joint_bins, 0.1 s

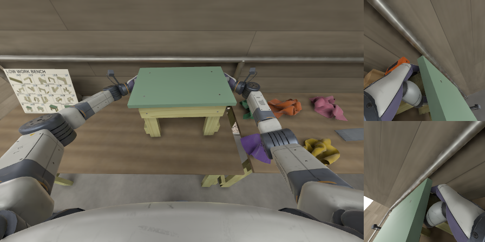R joints 51 22 -22 43 118 -56 4, 746 -167 276, -3 100 0, 100 3 -5, 50, tips 18 24 124, 22 88 127, 2 90 131, -13 96 122, -28 98 105. L joints 65 36 -79 48 2 42 162, 743 170 268, 2 -100 0, -100 -2 7, 50, tips 11 -16 126, 28 -80 126, 4 -82 125, -12 -96 121, -27 -96 106. Torso joints 730. Base. Head 0 52. Camera 123 -1 675, 62 0 -79, 0 -100 0

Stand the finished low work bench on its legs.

129 128 127 127 128 127 129 101 128 128 128 128 128 128 128 128 128 128 128 128 128 128 128 128 128 128 128 128 128 128 94 128 128 128 128 128 128 128 128 128 128 128 128 128 128 128 128 128 128 128 128 128
